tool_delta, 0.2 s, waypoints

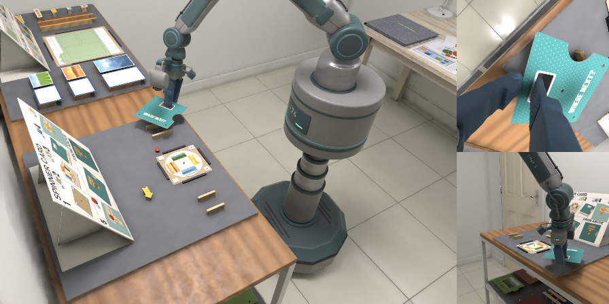R -167 865 1174, -13 96 -25, -42 -28 -86, 18. Base. Camera 933, 5 68 73, 100 -7 0

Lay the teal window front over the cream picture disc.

R509520506499508473496 B500500500
